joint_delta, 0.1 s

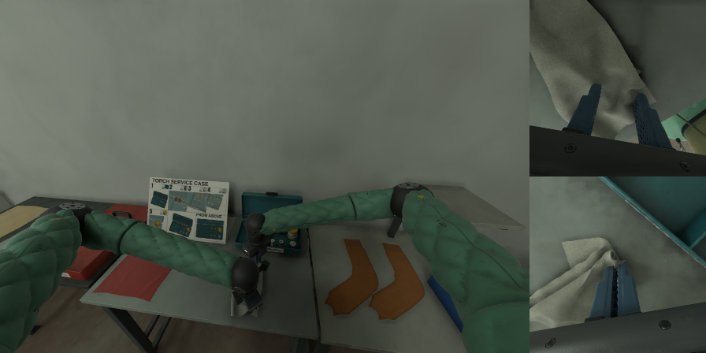R joints 80 28 -106 110 -106 74 -135, 644 5 25, 0 0 -100, 64 -77 0, 3. L joints 78 34 -112 132 53 -77 46, 485 34 28, 16 -3 -99, -86 -50 -12, 38. Torso joints 751. Camera 156 -3 716, 87 -4 -49, -5 -100 0

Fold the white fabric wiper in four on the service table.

R500500500500500500500502 L506501506508511494502502
